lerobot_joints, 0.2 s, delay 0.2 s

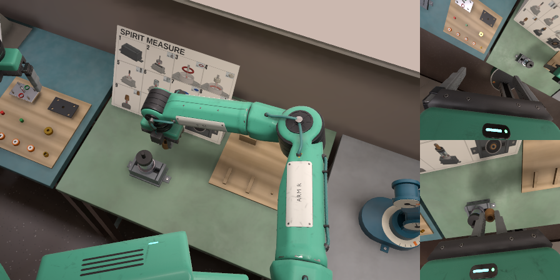R joints 88 7 -105 81 -90 74 -86, 589 62 185, 0 0 -100, -32 -95 0, 22. L joints 103 61 -89 91 97 -102 31, 605 420 433, 1 -1 -100, 0 -100 1, 110. Torso joints 804. Base. Camera 30 -101 1326, 45 2 -89, 6 -100 0
{"right_j1.pos": 88.1, "right_j2.pos": 6.9, "right_j3.pos": -105.2, "right_j4.pos": 81.3, "right_j5.pos": -89.8, "right_j6.pos": 74.2, "right_j7.pos": -86.5, "right_grip.pos": 20, "left_j1.pos": 103.3, "left_j2.pos": 60.7, "left_j3.pos": -89.1, "left_j4.pos": 91.0, "left_j5.pos": 96.8, "left_j6.pos": -101.7, "left_j7.pos": 31.1, "left_grip.pos": 100, "t1.pos": 803.5, "forward.pos": 0.0, "left.pos": 0.0, "turn_left.pos": 0.0}

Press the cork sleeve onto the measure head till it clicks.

{"right_j1.pos": 86.9, "right_j2.pos": -0.8, "right_j3.pos": -104.4, "right_j4.pos": 76.8, "right_j5.pos": -89.9, "right_j6.pos": 74.7, "right_j7.pos": -82.6, "right_grip.pos": 0, "left_j1.pos": 103.4, "left_j2.pos": 60.6, "left_j3.pos": -89.1, "left_j4.pos": 91.0, "left_j5.pos": 96.8, "left_j6.pos": -101.7, "left_j7.pos": 31.2, "left_grip.pos": 100, "t1.pos": 803.5, "forward.pos": 0.1, "left.pos": 0.1, "turn_left.pos": 0.0}
